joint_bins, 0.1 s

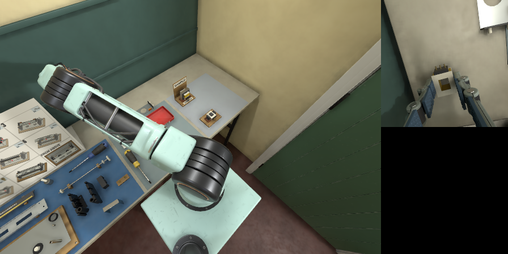R joints -23 75 -28 48 31 62 86, 688 138 43, 0 0 -100, -100 -7 0, 35. Torso joints 405. Base. Camera -28 89 744, 39 -35 -85, -67 -74 0

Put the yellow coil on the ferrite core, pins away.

127 117 128 140 126 127 120 49 128 128 128 128
